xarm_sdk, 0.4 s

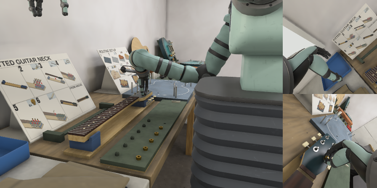R 441 -285 58, 1 1 -100, 1 -100 -1, 4, tips 12 31 104, 20 48 105, 5 47 104. L 501 256 389, 0 0 -100, -100 0 0, 70, tips 12 2 105, 18 -80 105, 3 -81 105. Base. Camera 77 774 329, 32 -92 -24, -94 -33 0
right.set_servo_cartesian([441.3, -284.7, 58.1, -179.2, -0.5, 0.8])
right.set_gripper_position(38)
right.move_thumb(12.0, 31.0, 103.7)
right.move_index(20.1, 47.6, 105.0)
right.move_middle(5.2, 46.8, 103.7)
left.set_servo_cartesian([501.2, 256.0, 388.6, -179.8, -0.1, -90.1])
left.set_gripper_position(736)
left.move_thumb(12.2, 2.0, 104.8)
left.move_index(17.5, -80.2, 105.3)
left.move_middle(3.4, -80.6, 105.4)
base.move(0.0, 0.0, 0.0)

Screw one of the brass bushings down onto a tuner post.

right.set_servo_cartesian([441.2, -284.5, 57.9, -179.8, -0.2, -2.0])
right.set_gripper_position(84)
right.move_thumb(11.7, 28.3, 103.8)
right.move_index(20.1, 49.0, 105.1)
right.move_middle(5.2, 49.7, 104.2)
left.set_servo_cartesian([501.0, 254.9, 388.9, -179.8, -0.1, -90.2])
left.move_thumb(12.3, 2.0, 104.8)
left.move_index(17.5, -80.3, 105.3)
left.move_middle(3.4, -80.8, 105.4)
base.move(0.1, 0.1, 0.0)
